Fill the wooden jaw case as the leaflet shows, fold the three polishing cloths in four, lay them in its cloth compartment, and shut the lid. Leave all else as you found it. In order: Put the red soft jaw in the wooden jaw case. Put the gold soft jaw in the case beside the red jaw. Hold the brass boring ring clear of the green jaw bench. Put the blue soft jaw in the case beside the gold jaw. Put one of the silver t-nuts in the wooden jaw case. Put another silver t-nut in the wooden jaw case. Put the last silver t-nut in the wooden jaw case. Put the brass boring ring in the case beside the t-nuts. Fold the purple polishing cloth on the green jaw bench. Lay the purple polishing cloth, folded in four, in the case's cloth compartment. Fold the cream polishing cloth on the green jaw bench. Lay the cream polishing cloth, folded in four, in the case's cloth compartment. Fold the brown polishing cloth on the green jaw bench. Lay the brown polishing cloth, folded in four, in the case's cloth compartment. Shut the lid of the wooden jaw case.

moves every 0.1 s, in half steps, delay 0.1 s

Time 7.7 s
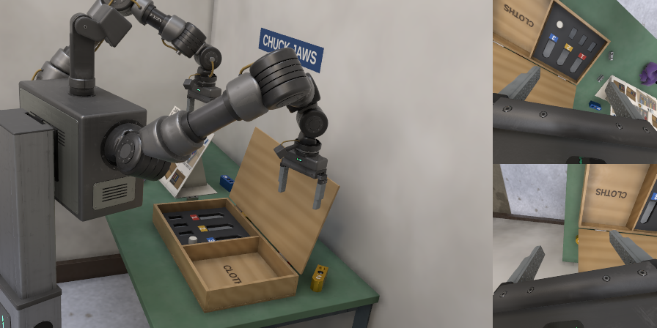C521 R553639554500600500430500572110e524550500 L480621639499600500430500572110e412530640

hold
E510502
E534505
E569511
E602516
E623520
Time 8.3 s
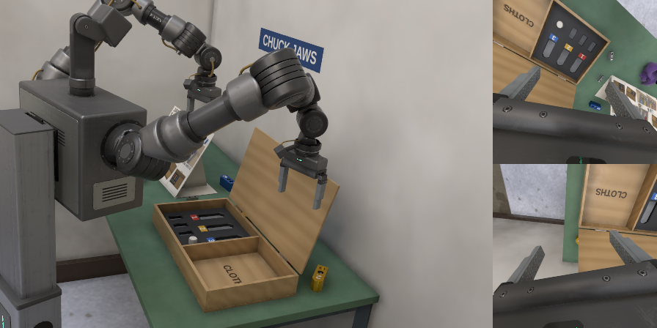C521 R553639554500600500430500572110e524550500 L480621639499600500430500571110e412530640

E627520
E611518
E580513
hold
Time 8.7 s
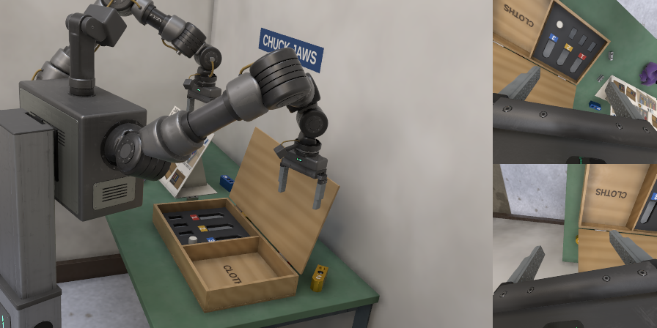C521 R553639554500600500430500572110e524550500 L480621639499600500430500571110e412530640

hold
hold
hold
hold
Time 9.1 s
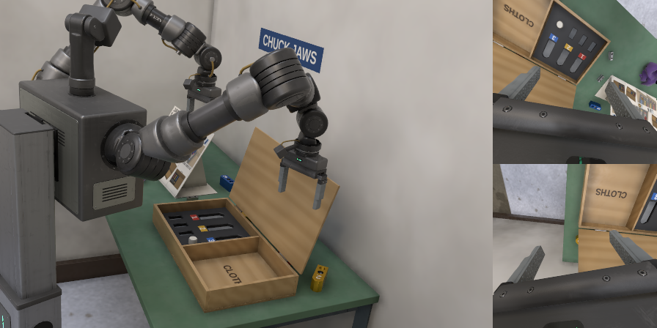C521 R553639554500600500430500572110e524550500 L480621639499600500430500571110e412530640

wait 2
E494501
E476503
E449507
E416512
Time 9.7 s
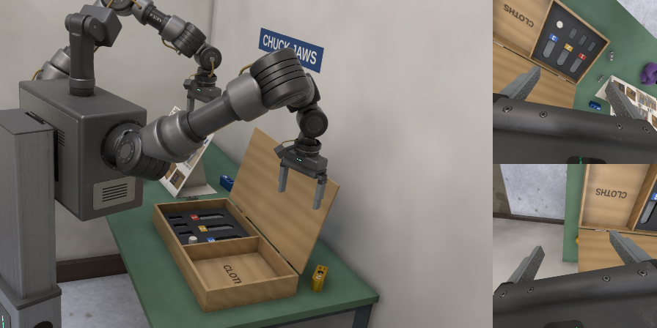C521 R553639554500600500430500572110e524550500 L480621639499600500430500571110e412530640

E386516
E361520
E343523
E334524
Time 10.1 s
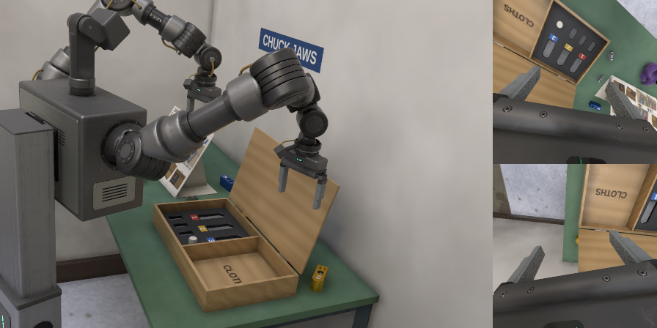C521 R553639554500600500430500572110e524550500 L480621639499600500430500571110e412530640

E333524
E341523
E359520
E383517
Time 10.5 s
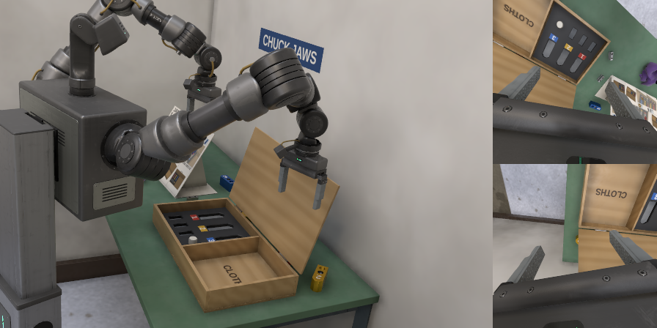C521 R553639554500600500430500572110e524550500 L480621639499600500430500571110e412530640

E414512
E448508
hold
hold
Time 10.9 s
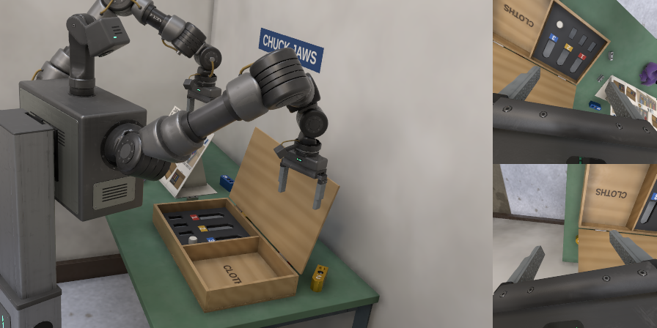C521 R553639554500600500430500572110e524550500 L480621639499600500430500571110e412530640

hold
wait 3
R499502496500496500500
R499504492500492500500
R499508484500484500500
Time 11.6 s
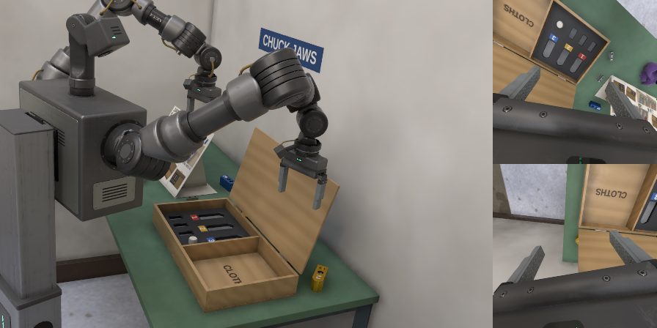C521 R553639554500600500430500571110e524550500 L480621639499600500430500571110e412530640

R498512475500476500500
R498518467500468500500
R498520463500464500500
R498522461500462500500
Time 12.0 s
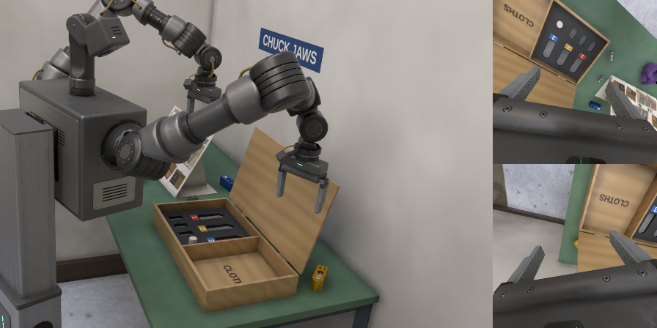C521 R552642549500600500419500559110e524553495 L480621639499600500430500571110e412530640

R497520459500462500500
R497522459500462500500
R495520459500462500500
R497522459500462500500
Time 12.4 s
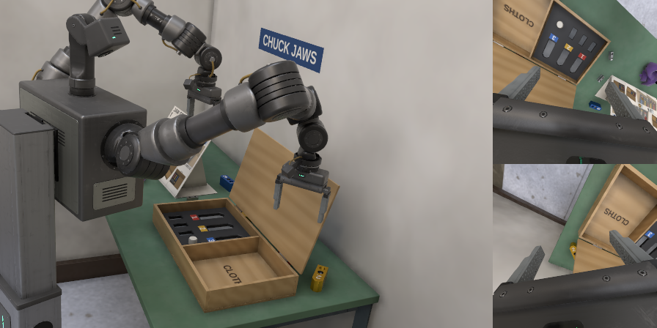C521 R552645542500600500408500539110e524555490 L480621639499600500430500571110e412530640

R497522459499460498500
R497522459499460498500
R498520461498462501500
R498520461498462501500
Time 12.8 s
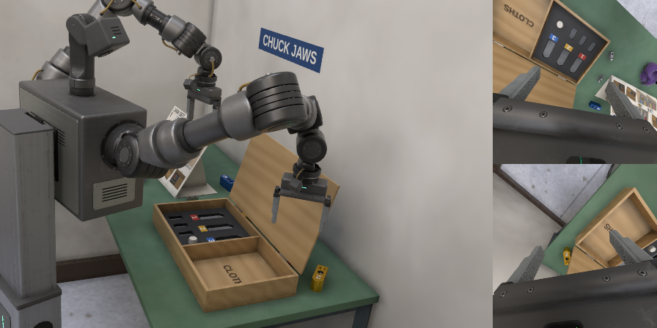C521 R552649534500600500401500515110e523559483 L480621639499600500430500571110e412530640

R498522461500462500500
R497522459500460500500
R497522459500460500500
R497522457500460500500
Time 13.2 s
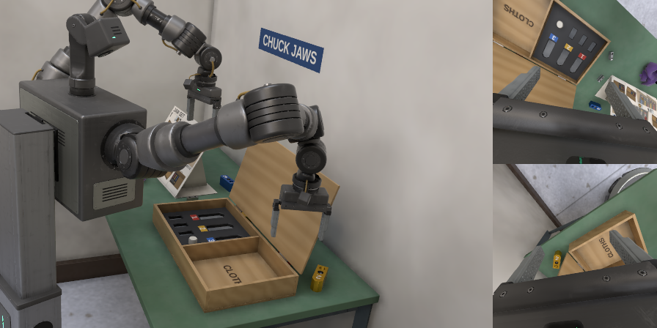C521 R551653527500600500401500490110e521563477 L480621639499600500430500571110e412530640

R497522459500462500500
R497522459499462498500
R497520459497462499500
R495522459498460501500
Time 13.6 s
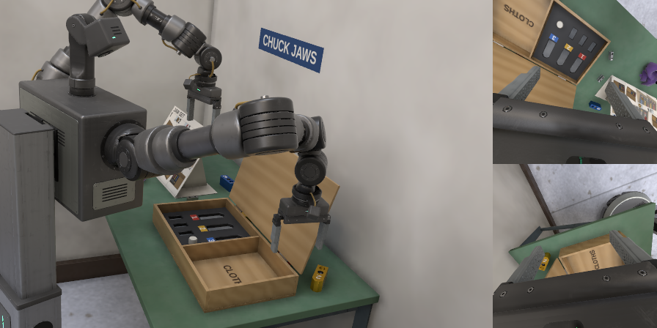C521 R551658518500600501407500462110e519568469 L480621639499600500430500571110e412530640

R497520459500460500500
R498522461500462500500
R497520459499462498500
R497522459499462498500
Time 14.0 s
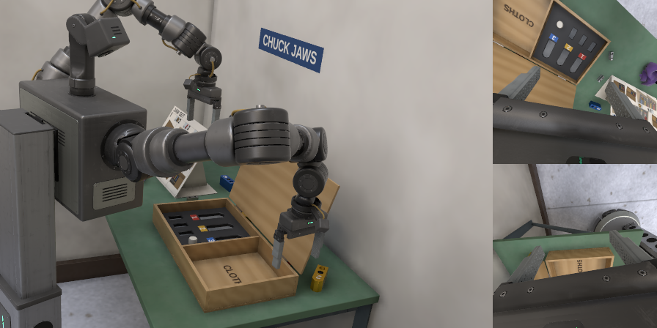C521 R550661512500600500418500443110e516571465 L480621639499600500430500571110e412530640

R498520461500462500500
R497518465500466500500
R498516469498470501500
R499512477500478500500
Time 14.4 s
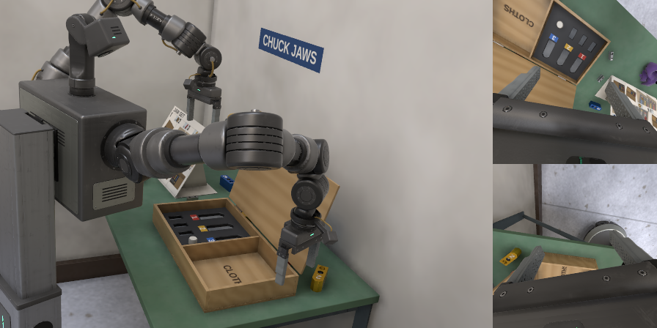C521 R550666503500600500436500423110e513572461 L480621639499600500430500571110e412530640

R499508485500484500500
R499502492
hold
hold
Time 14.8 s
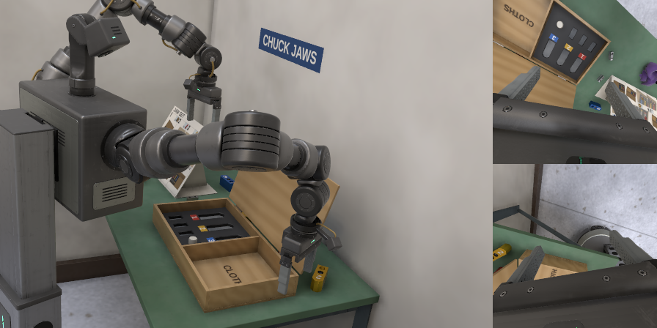C521 R550667501500600500444500417110e512572460 L480621639499600500430500571110e412530640

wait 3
R498502501
R495506504503502501500
R491510511505502503500e501518491
R487516517508504506500e502528487
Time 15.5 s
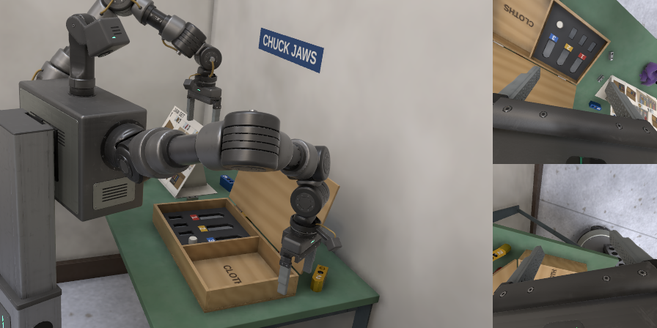C521 R550668501500600500443500418110e512572460 L480621639499600500430500571110e412530640

R481522525511504507500e506540486
R476528531514506510500e505546482
R472532543516506512500e510554484
R469534552519504513500e513564487
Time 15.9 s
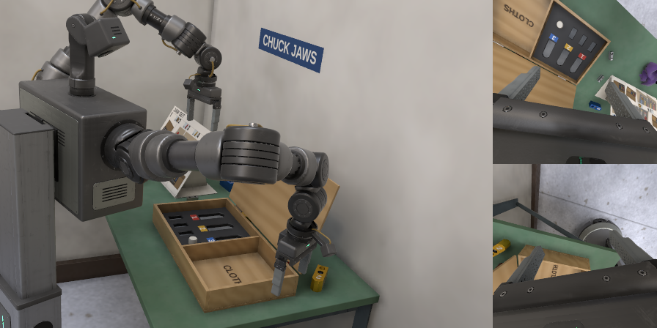C521 R547671505496600507441503419110e512578457 L480621639499600500430500571110e412530640

R465534566522502516500e515568489
R463534579525502517500e519576494
R459530589523500518500e527578504
R457524600523496518500e533580512
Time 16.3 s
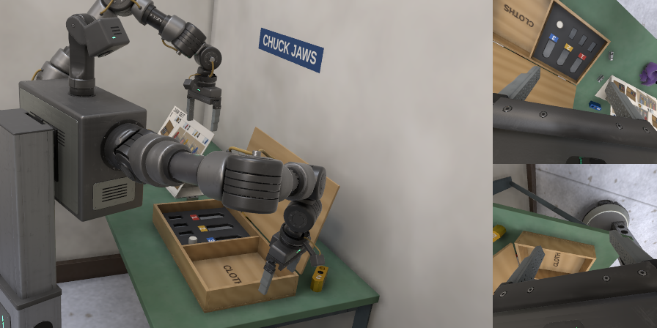C521 R540678516486597521438508422110e515591455 L480621639499600500430500571110e412530640

R455516609523492520500e540578527
R452510617521490520500e548574539
R450504617519486519500e550570551
R448500613514486517500e553558561 Le501500502
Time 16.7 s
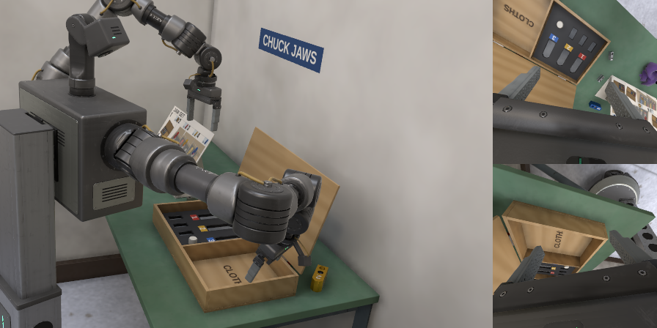C521 R532682536474591533440512421110e522605460 L480621639499600500430500571110e412530640

R448498607509486514500e554546569
R450496598501488508500e560528581
R452498587495490504500e554514583
R459498576490490501500e555498592
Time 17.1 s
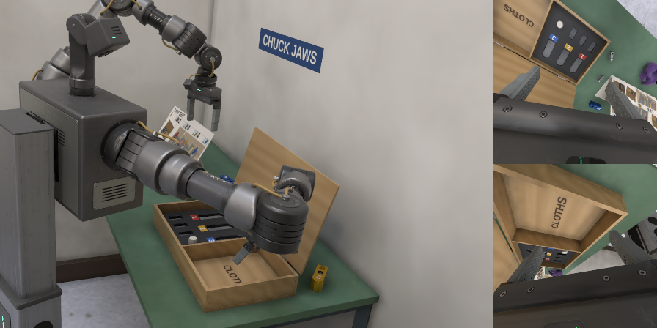C521 R523682556463586536446511416110e533615472 L480621639499600500430500571110e412530640

R467496565489490497500e548482590
R472490555485490492500e543470593
R478488543484492488500e539458588
R488486533482494485500e532448584
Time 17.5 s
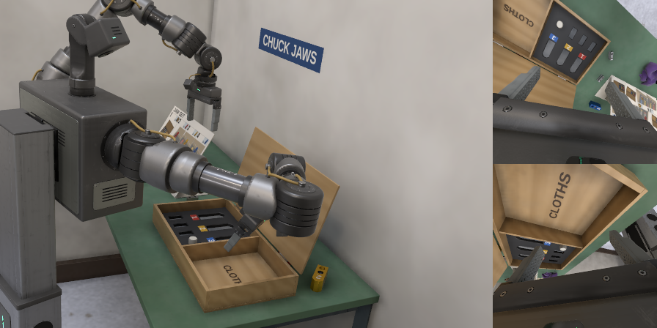C521 R516681569462588527452506413110e542612489 L480621639499600500430500571110e412530640

R497484524483496480500e521436579
R506484517482498478500e516432570
R512480511484498476500e508426569
R518480505484500476500e503426560
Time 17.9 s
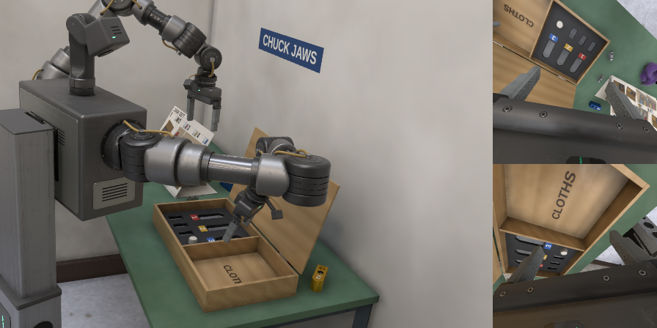C521 R515678574472595516455501411110e547602504 L480621639499600500430500571110e413530640

R523478499484502476500e498428553
R523478495486504477500e493432544
R525478492489504478500e489436537
R523480493490504482500e488444529
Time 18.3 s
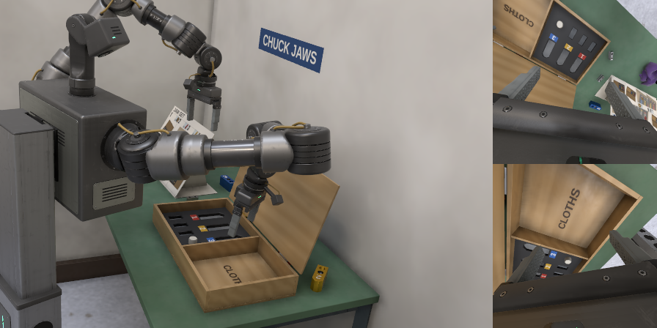C521 R519674574487599506454499411110e546588514 L480621639499600500430500571110e412530640

R521482493493504483500e488454523
R517484494494504487500e489462518
R513488496495502491500e492472513
R510492497496502495500
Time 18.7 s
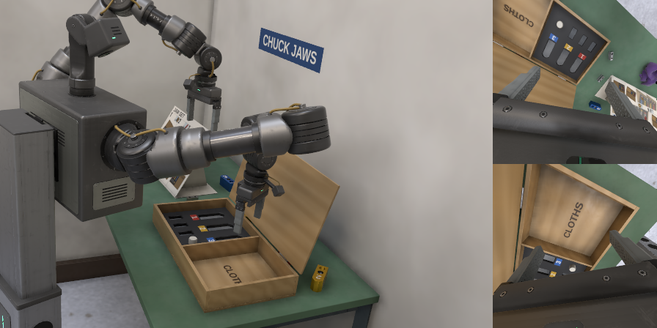C521 R523671573498600501451500413110e544579519 L480621639499600500430500571110e412530640

hold
hold
hold
E502499
E517496
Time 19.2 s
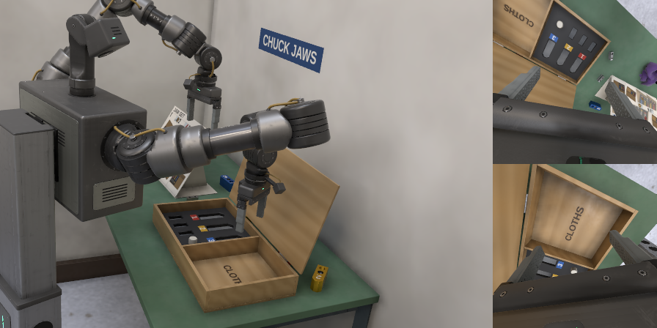C521 R524670572500600500451500413110e544577520 L480621639499600500430500571110e412530640

E544491
E578484
E611477
E636471
